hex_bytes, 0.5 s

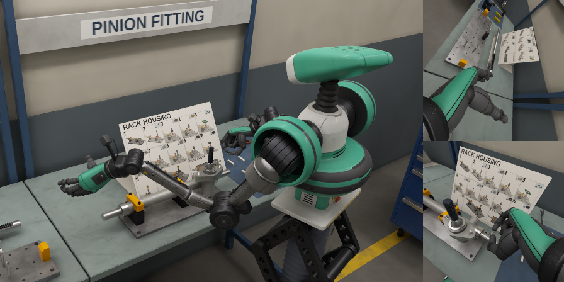R 137 923 1545, -30 90 -33, -74 -1 67, 3, tips 17 33 107, 18 58 109, 6 44 67, -10 42 59, -21 40 54. L -360 842 1245, -64 30 71, 57 -44 69, 96, tips 15 12 123, 21 -106 124, 4 -106 125, -13 -107 122, -28 -104 102. Base. Camera 1091, 4 49 87, 100 -8 0

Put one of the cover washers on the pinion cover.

9B17BC931800800800FFA80C7F580180080080080080080E8027F08107FA80080D800800800800800800000800800800800800800800800800800800800800800800800800800
